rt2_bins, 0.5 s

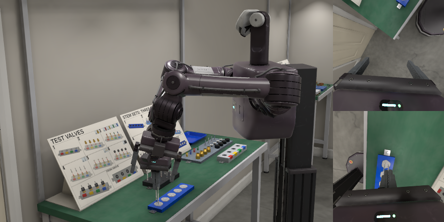R 469 78 885, 0 -1 -100, 92 -39 0, 1. L 500 385 1060, 23 -14 -96, -96 12 -25, 110. Base. Camera 571 1554 1519, -10 -97 -22, -99 10 -2

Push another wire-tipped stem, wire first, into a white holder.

0 127 128 124 128 128 128 255 128 128 128 128 128 128 0 128 128 128
